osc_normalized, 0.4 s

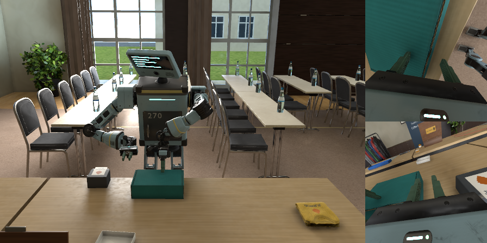R 340 -216 154, 99 -2 -13, -3 -100 -7, 28. L 360 12 88, 30 0 -95, -95 1 -30, 76. Base. Camera 2158 99 941, -96 2 -29, 2 100 1

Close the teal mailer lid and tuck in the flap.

[-0.062, -0.083, -0.018, -0.232, -0.016, 0.019, 0.49, 0.070, -0.003, 0.204, -0.012, 0.017, 0.096, -0.25, 0.000, 0.000, 0.000]
